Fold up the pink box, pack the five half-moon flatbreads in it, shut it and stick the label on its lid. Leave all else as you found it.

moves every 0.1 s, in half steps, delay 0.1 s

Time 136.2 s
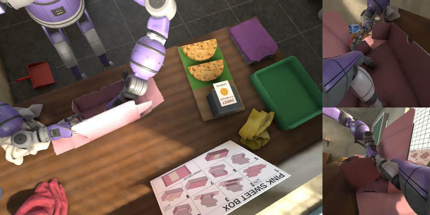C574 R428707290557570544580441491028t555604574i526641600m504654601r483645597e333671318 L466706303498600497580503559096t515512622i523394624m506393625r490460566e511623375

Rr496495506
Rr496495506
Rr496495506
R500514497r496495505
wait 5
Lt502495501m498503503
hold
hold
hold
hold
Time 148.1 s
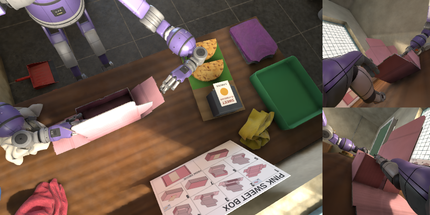C574 R429710287561574529577436504028t555604574i526641601m504654601r482647595e333672319 L522694328449564442542577548048t515485624i524422626m506422625r490460566e504679411

Rt498499504r499496505 L497502497503502500500
Ri500503496r499496505 L476496488502508501500
Rt498498504 L454490474500512500500
Rt499498503 L445482469501514498500
Rt500498503 L448476471504516495500
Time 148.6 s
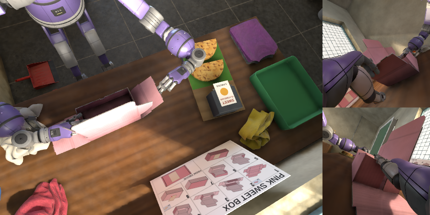C574 R429710287561574529577436504028t555604575i526641600m504654601r483646597e333672319 L515693325446565446546576546048t515485624i524422626m506422625r490460566e503680409

Rt500498503r498496505 L447474470505516494500
Rt499499503 L445476469505516494500
Rt499498503r498496504 L442478469505518494500e492498467
L444486470504518495500m500499500
Rt499499502r498493507 L439496469503520497500
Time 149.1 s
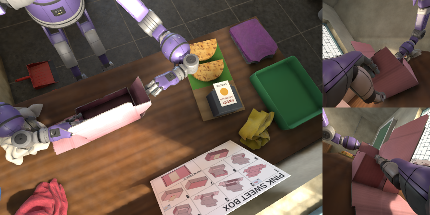C574 R429709286561574528576435504029t555603576i526641600m504654601r482647595e333672319 L500686318442570458557572541046t515485624i524422626m506424625r490460566e502679402

Rt499500502r498493507 L440504472501520498500
Rt501499501r498493506 L443518472501518498500m500497500
Rt500500501r498495504 L453528475500516500500i500499500
Rt500499500r499496503 L462528480i500492501
Rr499497501 L478516486503504500500i501491501m500493502
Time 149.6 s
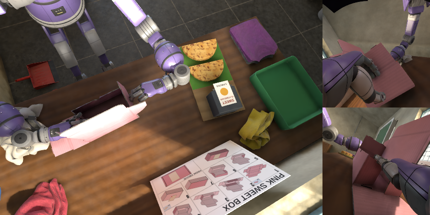C574 R429709287561574528576436504028t557604574i526641600m504654601r482641603e333672319 L487688313436570468563571531042t515485624i523429625m506427623r490460566e498680394

Rt499499503 Li501493500m500493502
Rt499499502r500502496 Li501493500
Rr500503495 Li501493500m501493502
Rr501505494 Li500494501
Rt500499501r501504495 Lm501493502
